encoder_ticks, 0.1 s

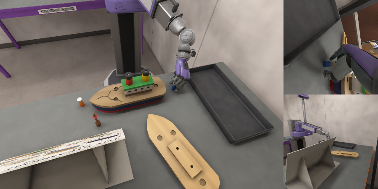R joints -26 71 80 -46 -49 33, 648 170 26, 6 -46 -88, 99 13 0, 20, tips 15 20 122, 15 75 123, 6 36 84, -9 31 77, -18 32 68. Torso joints 709. Base. Camera 1102 -80 574, -61 11 -79, 17 99 1
1750,2860,80,1521,1490,2428,20,15,20,122,15,75,123,6,36,84,-9,31,77,-18,32,68,709,0,0,2048

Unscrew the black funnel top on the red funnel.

1750,2881,74,1535,1475,2408,21,15,20,122,15,75,123,6,36,87,-9,32,77,-18,32,70,709,0,0,2048
